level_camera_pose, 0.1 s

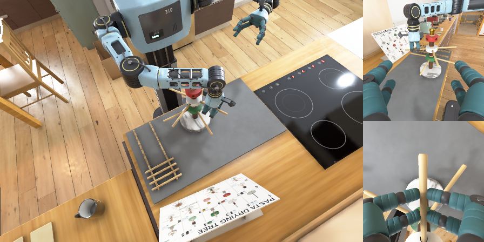R 81 743 453, 2 100 1, -55 2 -84, 5, tips 19 -11 108, 19 11 108, -19 11 108, -19 -10 108. L 251 592 757, -60 27 -76, -78 4 63, 100, tips 19 58 131, 19 -58 131, -19 -58 131, -19 58 131. Base. Camera 939, -8 88 47, 100 9 0
R520686363502600501445502416005t500500500i500500500m500500500r500500500 L563648439440527424422504563100t500500500i500500500m500500500r500500500 B500500500

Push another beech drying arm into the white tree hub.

R520686363502600501445502416003 L563648439441527424422504562100
